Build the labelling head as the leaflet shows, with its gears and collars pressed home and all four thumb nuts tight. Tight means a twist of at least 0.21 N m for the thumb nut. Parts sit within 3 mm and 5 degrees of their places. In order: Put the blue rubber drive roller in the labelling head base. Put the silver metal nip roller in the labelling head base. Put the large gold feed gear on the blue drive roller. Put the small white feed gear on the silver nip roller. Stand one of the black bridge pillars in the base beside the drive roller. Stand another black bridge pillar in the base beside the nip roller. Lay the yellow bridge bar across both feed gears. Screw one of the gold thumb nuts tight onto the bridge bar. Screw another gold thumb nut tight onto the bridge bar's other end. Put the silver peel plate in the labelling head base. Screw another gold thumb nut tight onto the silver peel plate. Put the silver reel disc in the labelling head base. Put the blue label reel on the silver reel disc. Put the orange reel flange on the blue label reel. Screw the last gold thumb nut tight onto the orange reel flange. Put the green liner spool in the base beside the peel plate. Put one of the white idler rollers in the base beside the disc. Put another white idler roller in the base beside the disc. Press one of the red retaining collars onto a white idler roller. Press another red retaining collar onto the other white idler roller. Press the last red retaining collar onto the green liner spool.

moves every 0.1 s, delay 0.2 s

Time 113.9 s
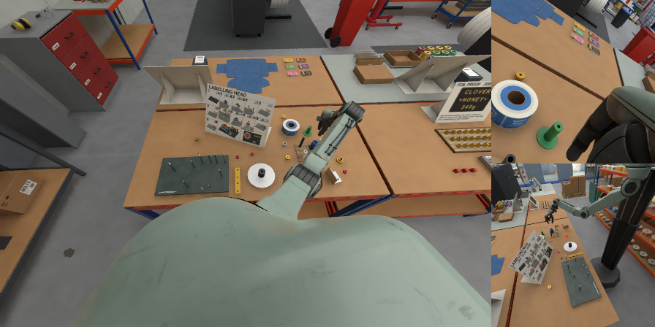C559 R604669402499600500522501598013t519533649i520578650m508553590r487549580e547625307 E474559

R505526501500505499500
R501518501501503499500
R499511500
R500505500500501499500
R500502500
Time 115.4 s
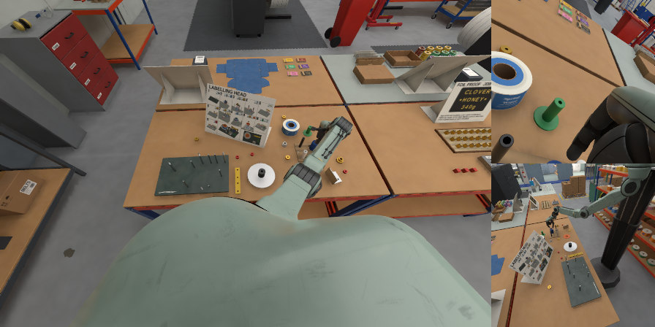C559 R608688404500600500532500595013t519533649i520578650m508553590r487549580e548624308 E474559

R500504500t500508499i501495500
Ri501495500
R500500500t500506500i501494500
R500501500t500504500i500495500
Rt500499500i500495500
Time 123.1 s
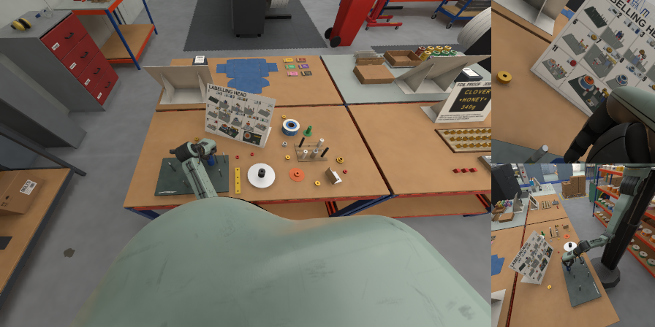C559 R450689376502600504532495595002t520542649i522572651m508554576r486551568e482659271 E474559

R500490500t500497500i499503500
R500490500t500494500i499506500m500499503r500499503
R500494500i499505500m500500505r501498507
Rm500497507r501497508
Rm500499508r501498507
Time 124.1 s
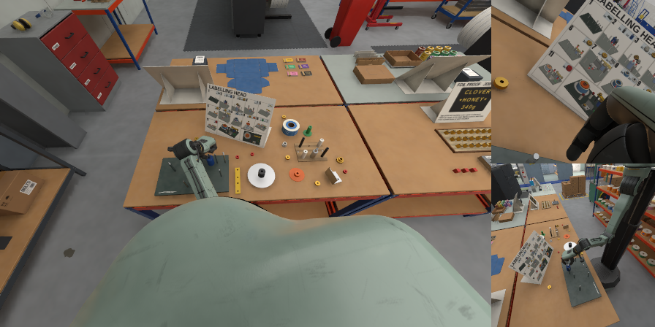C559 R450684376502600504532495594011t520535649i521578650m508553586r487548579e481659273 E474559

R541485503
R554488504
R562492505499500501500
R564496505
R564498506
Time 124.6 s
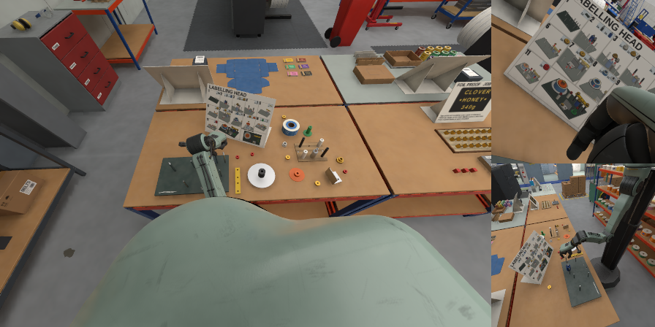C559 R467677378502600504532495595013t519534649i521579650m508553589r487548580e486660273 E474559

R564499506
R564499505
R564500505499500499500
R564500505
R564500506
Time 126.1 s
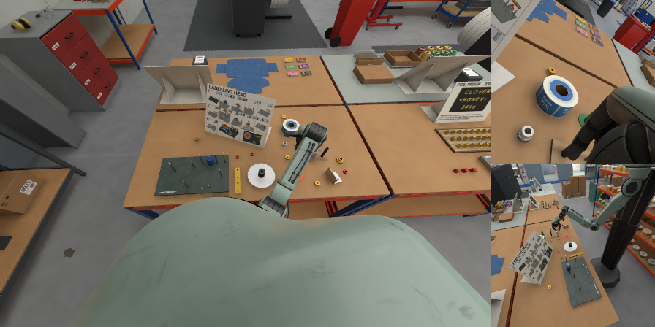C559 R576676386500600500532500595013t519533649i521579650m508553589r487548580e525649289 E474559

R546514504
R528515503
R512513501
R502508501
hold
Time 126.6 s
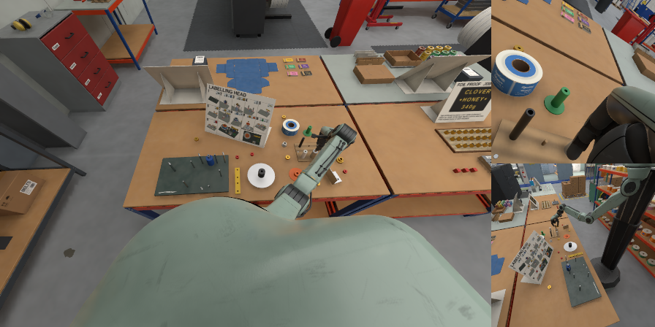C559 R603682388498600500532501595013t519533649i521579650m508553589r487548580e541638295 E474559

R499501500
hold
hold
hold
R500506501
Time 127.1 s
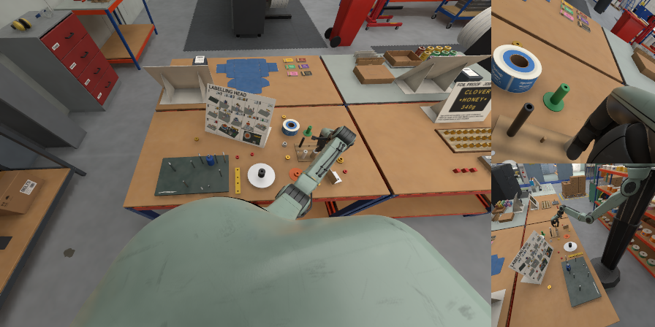C559 R604684388499600500533500595013t519533649i521579650m508553589r487548580e541638295 E474559

R501512501
R501514501
R501512500t500502500i500498500
R500508500t500505500i500494500
R499503500t500505500
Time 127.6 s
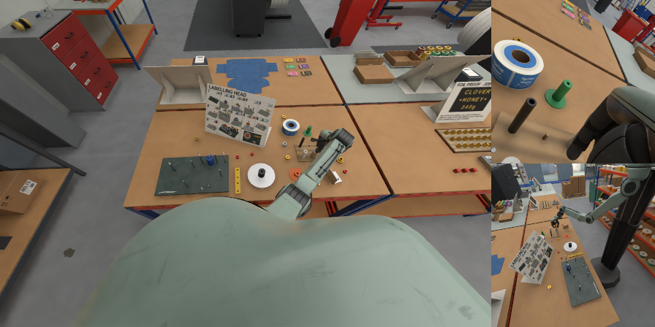C559 R605689388499600500533500595013t519533649i521579650m508553589r487548580e541638295 E474559

R499501500t500505500i501494500
Rt500504500i501494500
R500501500t500504500i501494500
Rt500501500i500498500
Rt500507498i501493497m500500499r500500499
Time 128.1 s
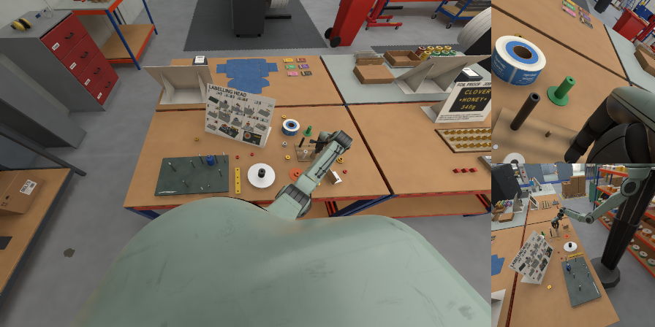C559 R605691388500600500533500595003t520540649i521572651m508553589r487548580e541638295 E474559

Rt501513496i502487495m500500496r500500496
R500500499t502518494i503482493
R500495499m500500496r500500496
R500489500m500500496r500500497
R500481500m500500496r500500497
R499474500m500500496r500500497
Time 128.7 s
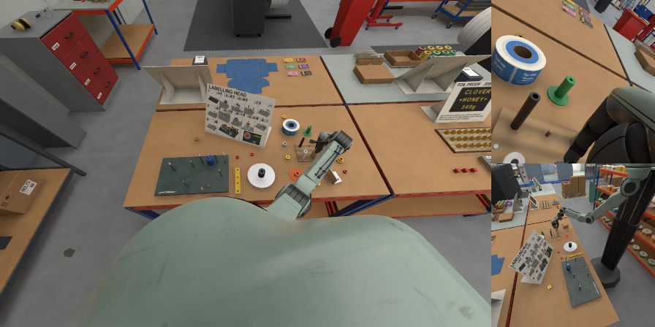C559 R604691388499600500533500595001t520542648i522570650m508553585r487548575e541639295 E474559

R495466499i503482494m500500496r500501497
R489460499
R474459498m500500497r500501497
R457461497499499500500
R444468496m500501498r500501498
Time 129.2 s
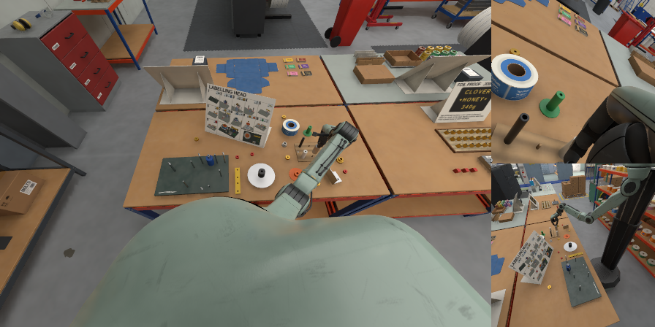C559 R602676388500600501533499594001t520542648i522570650m508553579r487549571e540638295 E474559

R437477495
R434486495m500501499r500502499
R433492495
R432495495
R432496494
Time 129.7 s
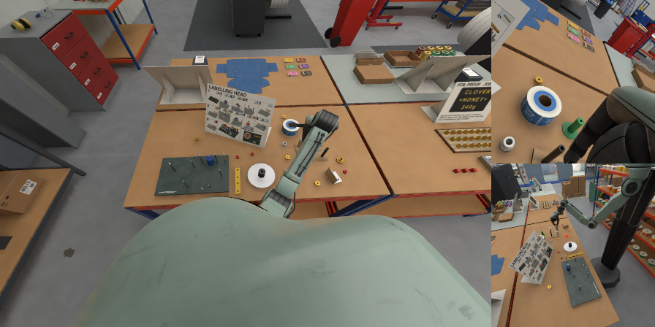C559 R573660386501600501532499595001t520542648i522570650m508554576r487551568e526647293 E474559

R432496494
R432496494
R432496495
R432496495
R432496495
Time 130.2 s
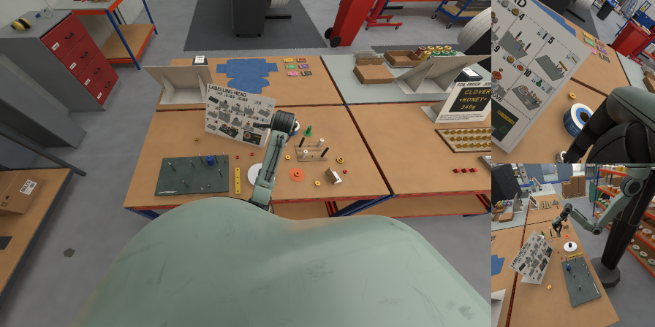C559 R535658383501600501532499595001t520542648i522570650m508554576r487552568e509654288 E474559

R433496494
R432496494
R433497495
R434499495
R435501495
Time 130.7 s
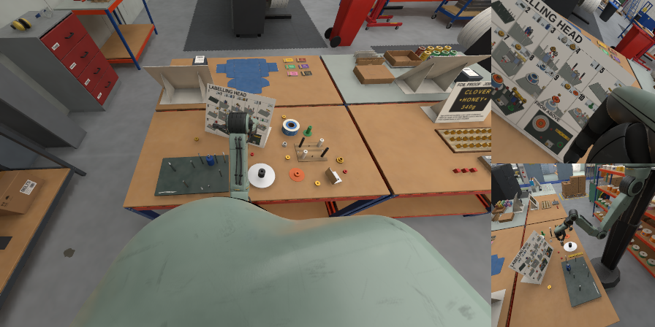C559 R498656380501600500532499595001t520542648i522570650m508554576r487552568e494656285 E474559

R440506495
R450511495
R468513496
R486512498
R497507500
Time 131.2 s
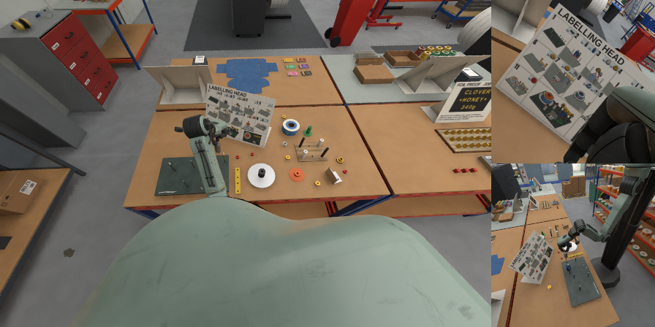C559 R464659378501600500532500595001t520542648i522570650m508554576r487552568e481655284 E474559

R500502500
hold
hold
hold
R500499500
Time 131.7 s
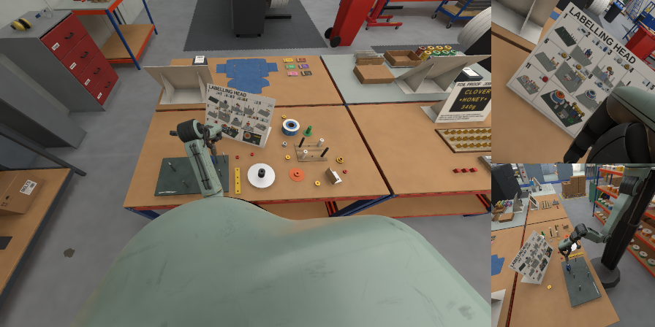C559 R460663377500600500532500595001t520542648i522570650m508554576r487552568e480656282 E473559

hold
R500502501
R499505501
R499506501
R499505500
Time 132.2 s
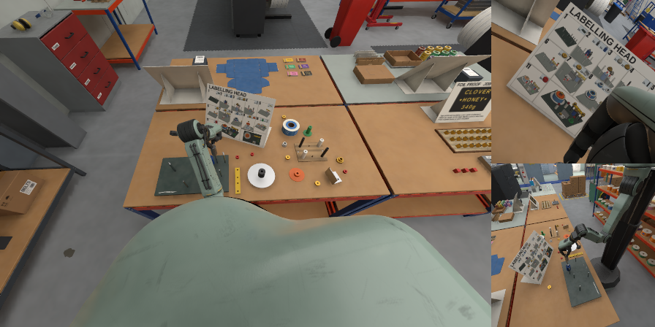C559 R460664377500600500532500595001t520542648i522570650m508554576r487552568e481656282 E473559

R500504499
R500503499
R500501500
hold
hold
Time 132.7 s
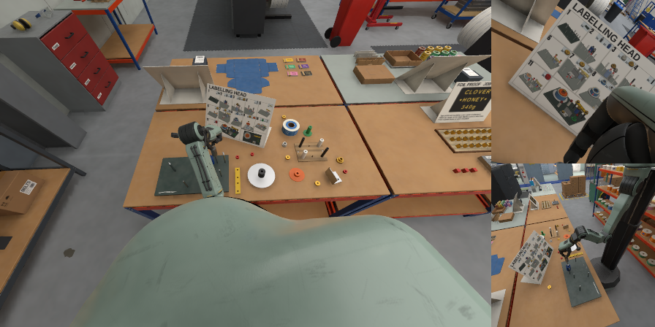C559 R459667378500600500532500595001t520542648i522570650m508554576r487552568e481656281 E474559

R500504499501500500500
R500512499
R500523499501500500500
R500530499
R500534498501500500500
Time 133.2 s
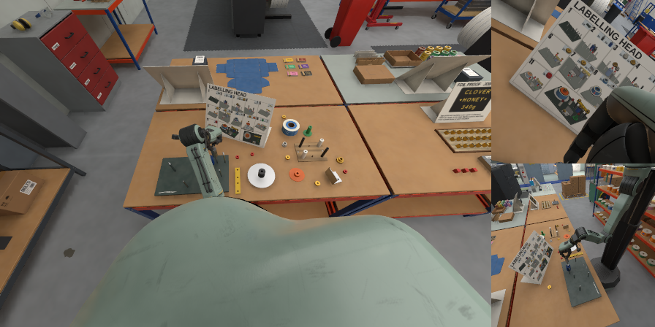C559 R459670378500600501532499595001t520542648i522570650m508554576r487552568e482657279 E474559

R500532499502500500500
R500524499
R500514499
R500507499501500500500
R500503500
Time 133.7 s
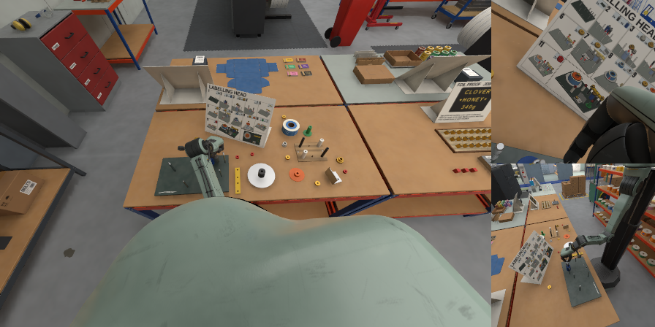C559 R459687377500600502532498595001t519541648i522569650m508554576r487552568e485660271 E474559

R500501500
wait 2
Rt501509497i501491497
Rt500501500i500499500
R500498500t500499500i500501500
R500497500
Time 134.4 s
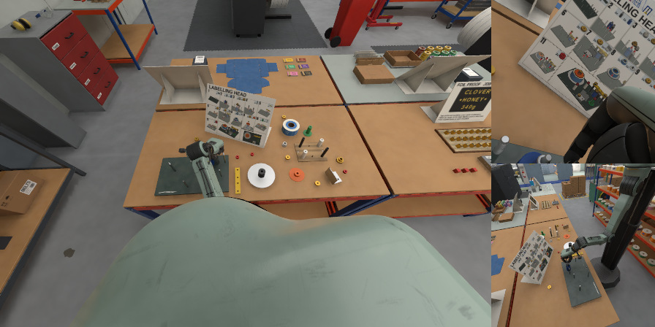C559 R459689377500600503532497595002t519541648i521570650m508554576r487552568e485660270 E474559

R500495500t500499500i500501500
R500491500
R500489500t500496499i499505499m500500501r500500501
R500490499t500494499i499507499m500501504r500498505
Rt500496500i499506500m500498508r500499506
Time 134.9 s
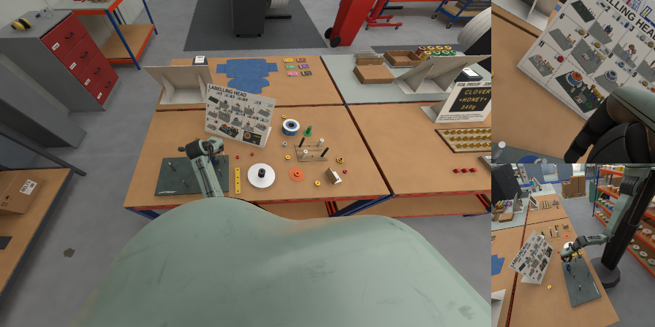C559 R459686377500600504532497595005t519539649i521572651m508554576r487552568e485660271 E474559

R500498500m500496507r500499506
Rm499499507r500499506
Rm499500506r500499505
Rm500501504r500499504
Rm500500503
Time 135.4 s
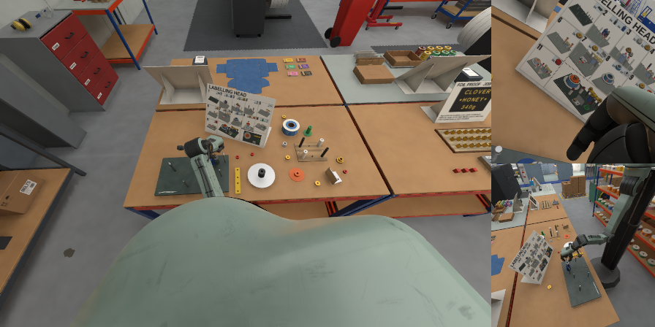C559 R459684377500600503532497595012t519534649i520579651m508552586r487549576e485660271 E474559

Re499504503
R500499500e498509504
Re498511506
Re497512506
Re497514507
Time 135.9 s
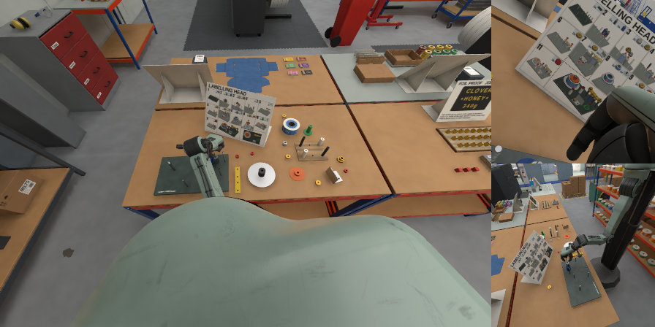C559 R459681377500600503532497595012t519534649i520579651m508552590r487549579e484659272 E474559

Re496516509
Re496516510
Re496516510
Re495516510
Re495515510
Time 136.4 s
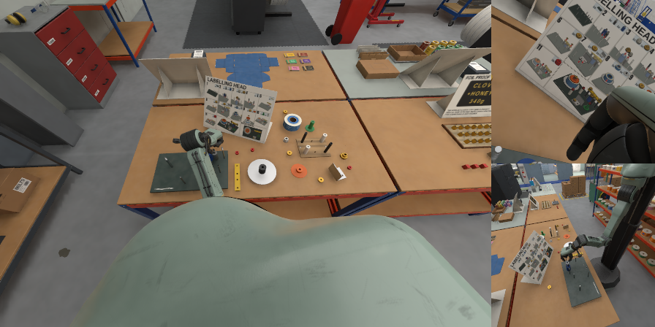C559 R459671377500600503532497595012t519534649i520579651m508552590r487549579e483657276 E474559

R500500500e496513509
Re496511508
R500501500e497509507
Re498507505
hold
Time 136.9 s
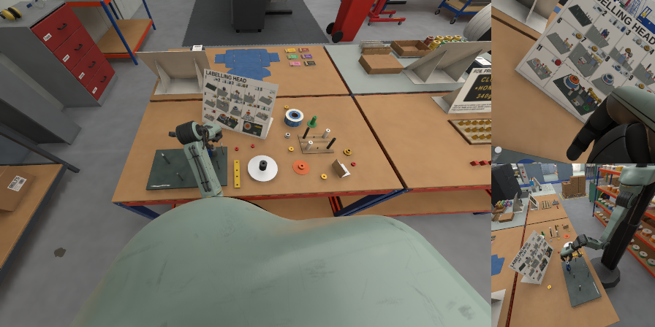C559 R459661377500600504532497595012t519534649i520579651m508552590r487549579e481656281 E474559

hold
hold
hold
R503494500t501499500i500501499
R509488501500501500500t501496500i500504499
R524485501t500496500
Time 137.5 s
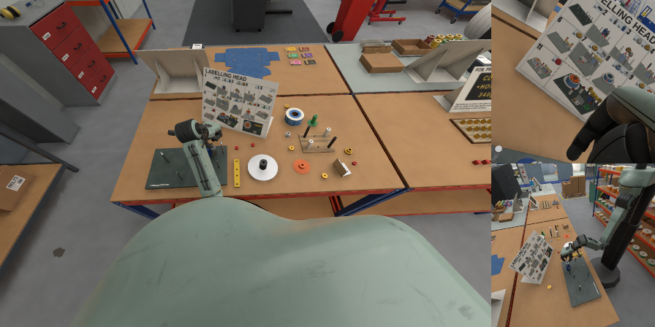C559 R459660377500600503532497595012t519534649i520579651m508552590r487549579e480656282 E474559

R540486501500502500500t500497500
R554490501499503500500
R561494502499503500500
R563497502500503499500
R563500501500503499500
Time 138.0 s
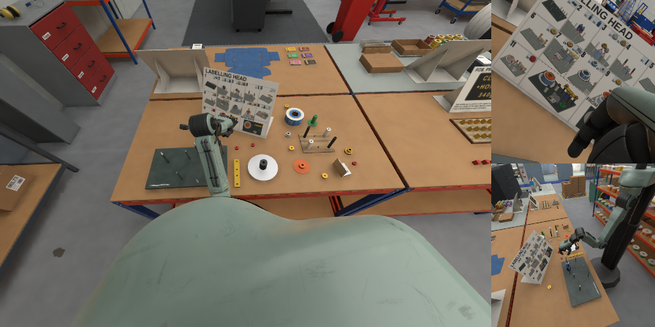C559 R476653378500600503535497594018t519530649i520582650m508552590r487549579e485655285 E474559

R563501501500504500500
R563501502500504500500
R563502502500504499500
R564502502500505499500
R563501502500505499500
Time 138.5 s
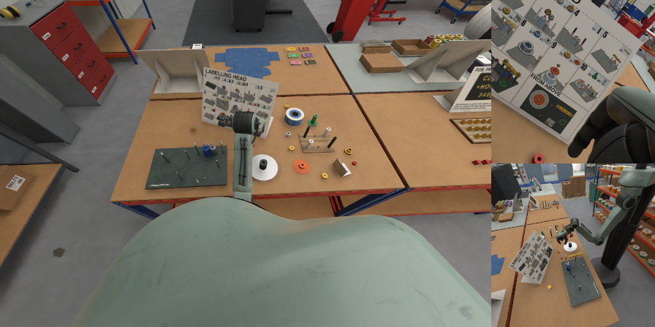C559 R512653378500600502541498591018t519530649i520582650m508552590r487549579e499656286 E474559

R563502502499504499500
R563502502500504499500
R563502502500505499500
R563501501500505499500
R563501501500505499500
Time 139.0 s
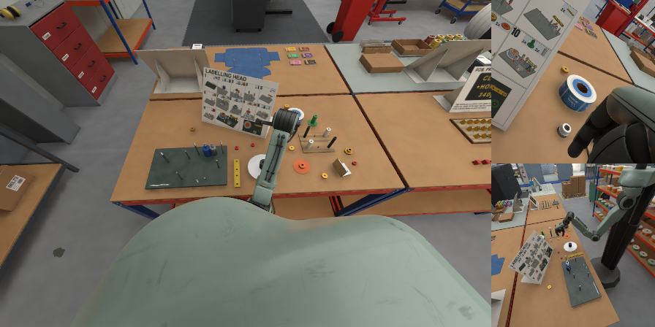C559 R548654379500600501548499588018t519530649i520582650m508552590r487549579e513652289 E474559

R563501502500505499500
R563502502500504499500
R563502502500504499500
R563501502501505499500
R563501503501504499500
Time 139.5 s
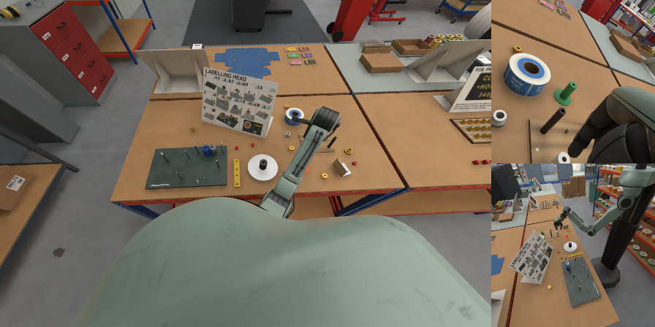C559 R583655380500600500555500583018t519530649i520582650m508552590r487549579e529645293 E474559

R562503503500504499500
R560506502500504499500
R556509502501504499500
R549513502501503499500
R542517502501502498500
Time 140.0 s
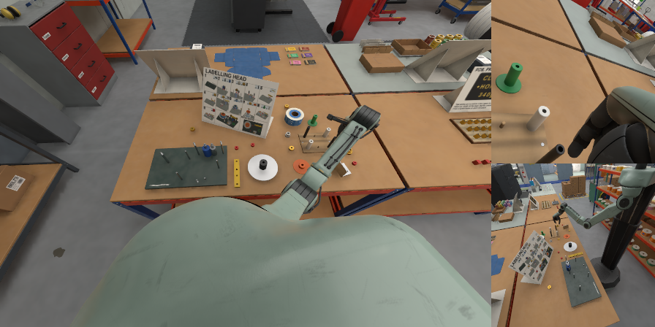C559 R619657380499600499561501579018t519530649i520582650m508552590r487549579e548632298 E474559

R536521503501502498500
R528527503501502499500
R521532502501502499500
R513529501
R505520502500501498500
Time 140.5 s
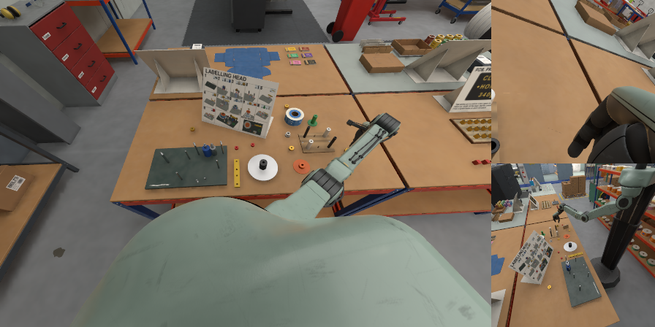C559 R642668381499600499565501576018t519530649i520582650m508552590r487549579e561618300 E474559

R499512502
R498505502
hold
hold
R500505503501500500500
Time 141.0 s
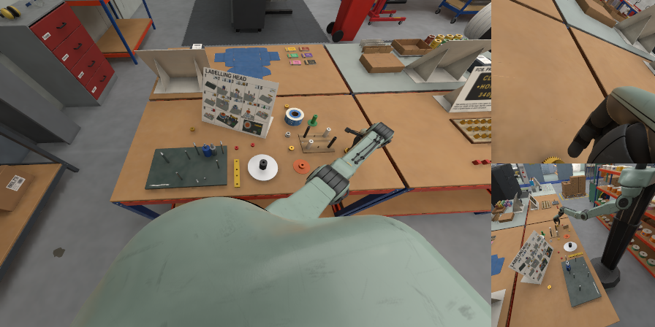C559 R646678381500600499566500575018t519530649i520582650m508552590r487549579e563615301 E474559

R500509505
R500511504
R500510501t500502500
R500507500t500506500i500497500
R500503500
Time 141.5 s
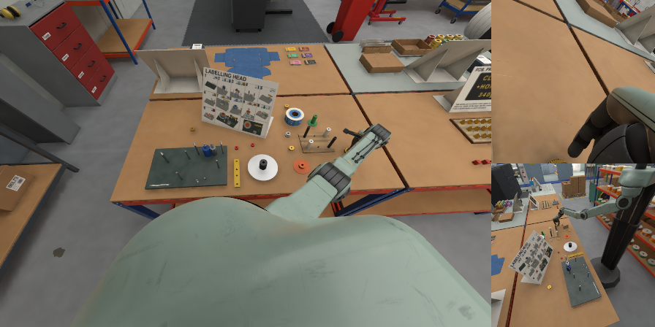C559 R646681382500600500566500575018t519530649i520582650m508552590r487549579e563613302 E474559

Rt500505500
R500501500t500499500i500497500
Ri500497501
hold
Ri500495500
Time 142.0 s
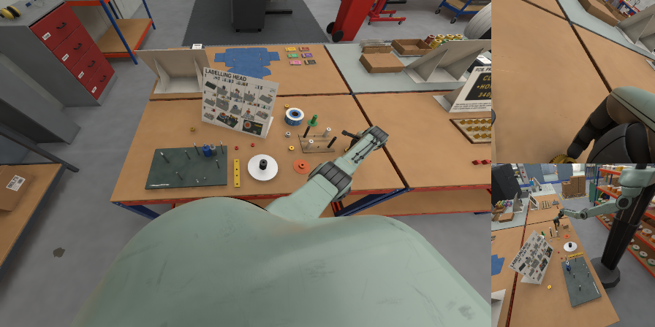C559 R646683382500600500566500575011t520536649i521580650m508552590r487549579e564612302 E474559

Ri501493500
Ri501493500
Rt500503499i500497499
Rt501509498i501494497m500500498r500500499
Rt501514497i501490496m500499496r500500496
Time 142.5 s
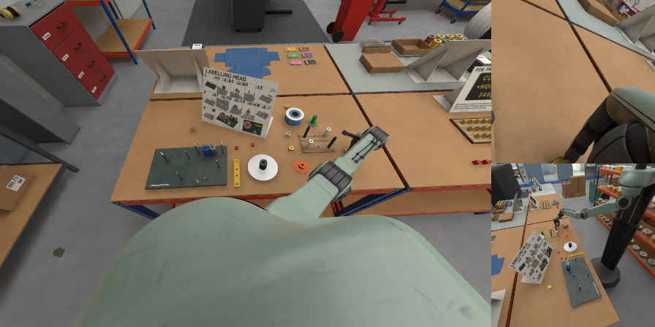C559 R646683382500600500566499575011t519532649i521573651m508552590r487549579e564612302 E474559

Rt501514497i502489497
Ri502489497m500500496r500500496
Rm500500496r500500497
Rm500500496r500500497
R499498500m500500496r500501497
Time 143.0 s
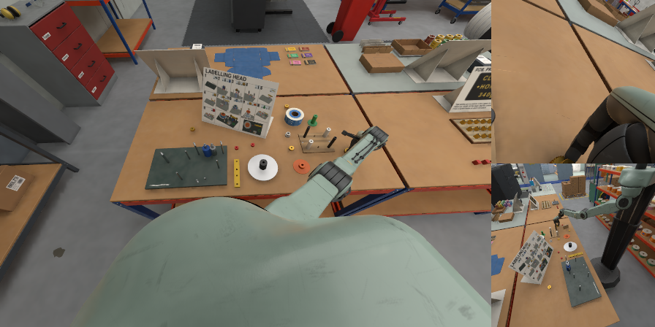C559 R646683382500600500566500575008t519535648i521574650m508552585r487549575e564612302 E474559

R499495500
R500492500i501488496m500500496r500501497
R500488500
R499481500t502512497m500501497r500501497
R497474500500499501500
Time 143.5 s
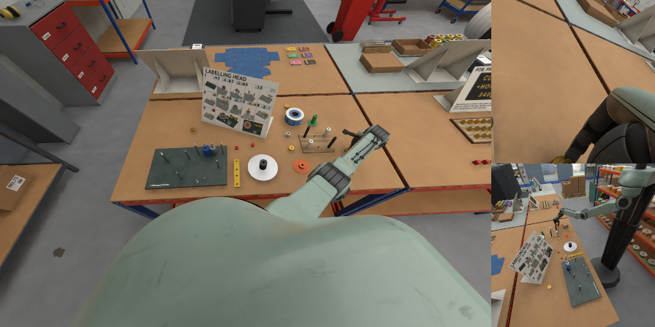C559 R646681382500600500566500575008t519535649i521574650m508552579r487550570e563613302 E474559

R493464500500498501500
R489456499500498500500m500501499r499501499
R481456499500498500500
R473461499500497501500
R467465499499496501500
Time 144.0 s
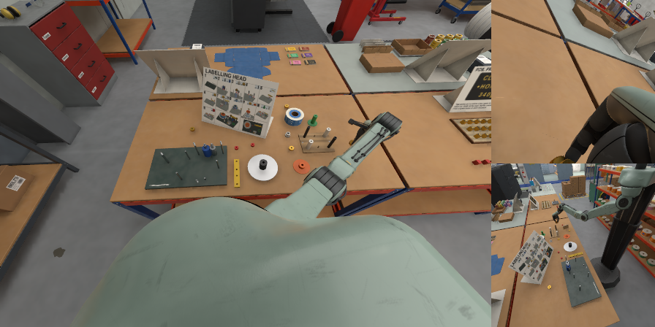C559 R642662382501600501564499577009t520535649i521573650m508553576r486551567e561617301 E474559

R459472499499496501500
R452478499499497501500
R444484499499496501500
R438490499499495501500
R436496498499495501500
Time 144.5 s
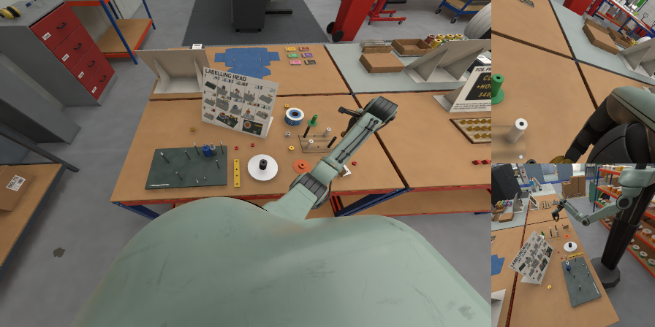C559 R620646381501600501559499580009t520535649i521573650m508554576r486552567e552627300 E473559

R435499498499495501500
R435500498499495501500
R435501498499494501500
R435501499499494502500
R435500499499494502500
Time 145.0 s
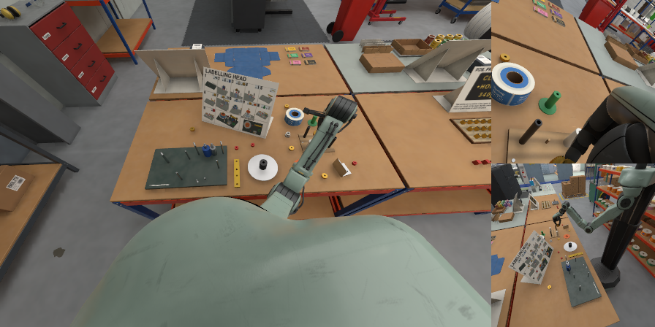C559 R584644380501600501552498586009t520535649i521573650m508554576r486552567e534640298 E474559

R435500498499495501500
R435500498499495501500
R435500499499494501500
R435500498499494501500
R435501498499494501500
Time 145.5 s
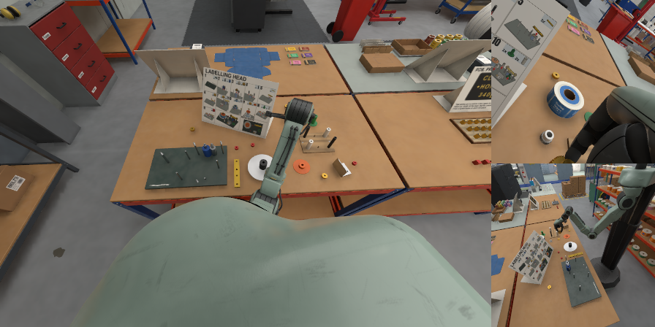C559 R548644379501600501543499590009t520535649i521573650m508554576r486552567e518648295 E474559

R435500499500495501500
R435500498500495501500
R435500498499495501500
R436500498499495501500
R436500498500495501500
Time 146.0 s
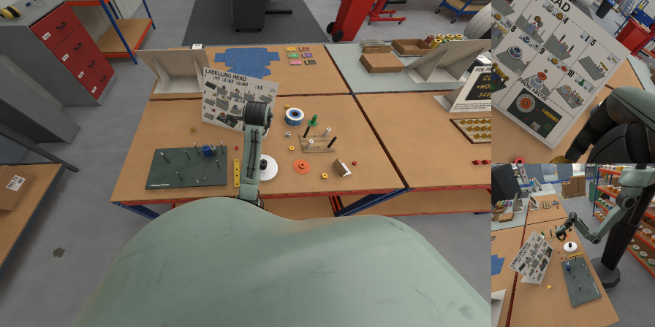C559 R512645379500600501534499594009t520535649i521573650m508554576r486552567e502652292 E474559

R436501498500495501500
R436501498500495500500
R436502498500496500500t500513497
R437505498500496501500
R443510498500496501500
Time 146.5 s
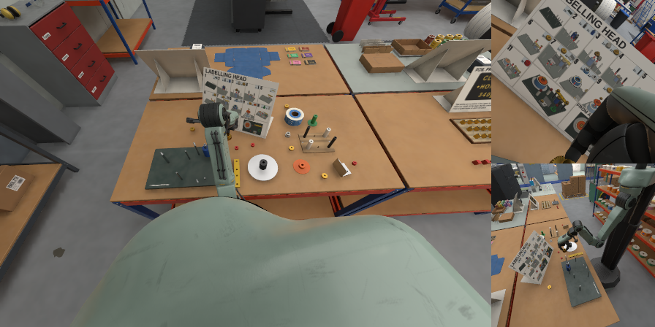C559 R476645378501600501525499597009t520535649i521573650m508554576r486552567e487652292 E474559

R452514498500497501500
R469515499500498501500
R485513500
R495508500
R500503500
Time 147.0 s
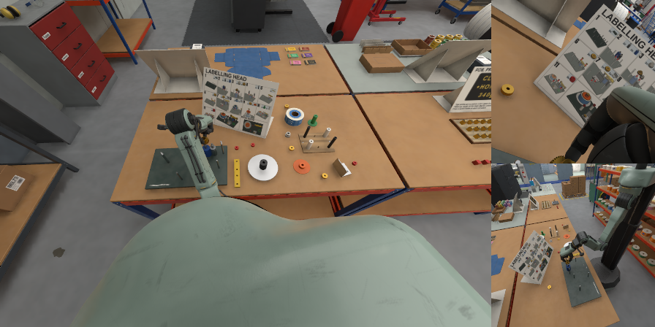C559 R451652377500600500520500598009t519535649i521574650m508554576r486552567e476652289 E474559

hold
R500500500
hold
hold
R500503500
R500507500
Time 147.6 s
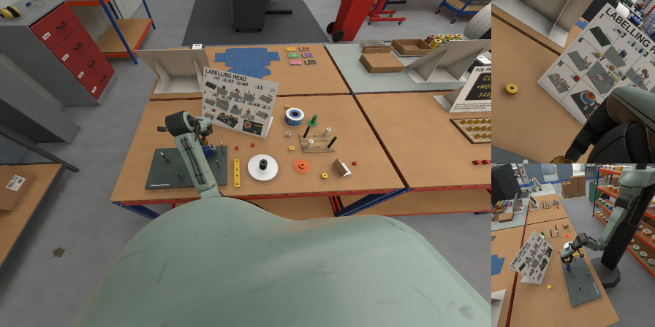C559 R450653377500600500520500598009t519535649i521574650m508554576r486552567e476653288 E474559

R500510500
R500510500
R500508499
R500506499
R500504500
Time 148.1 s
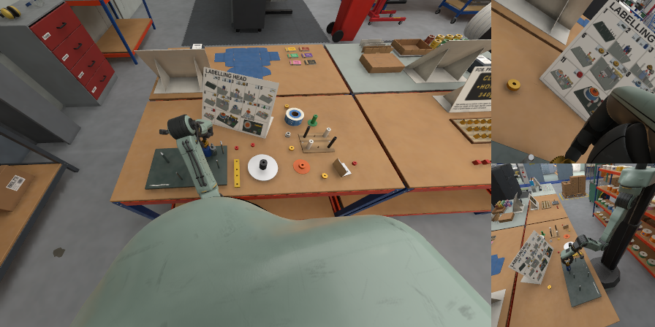C559 R450658377500600500520500598009t519535649i521574650m508554576r486552567e477654285 E474559

R500503500
hold
hold
hold
R500503500
R499507500500500499500
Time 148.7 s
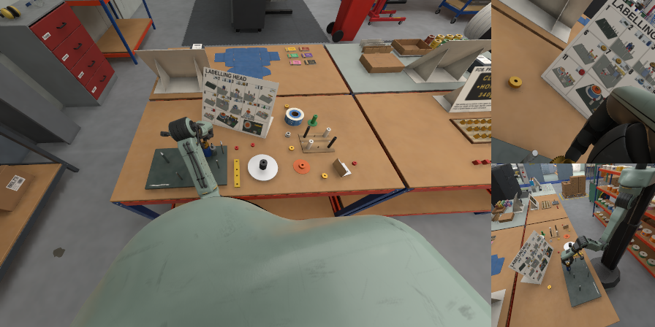C559 R450660377500600500520500598009t519535649i521574650m508554576r486552567e478655284 E474559

R499509500
R500508500500500499500
R500506500
R500504500
R500503500
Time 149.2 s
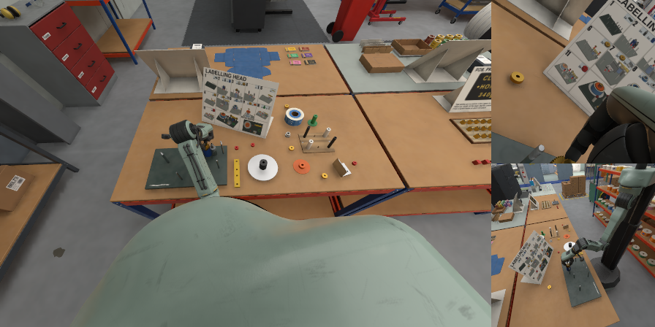C559 R450664377501600500520500598009t519535649i521574650m508554576r486552567e478655283 E474559

R500504500
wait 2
Rt501506498i501494498
Rt500499500i500499500
R500502500i500501500
R500501500
R500497500t500499500i500502500
R500493500
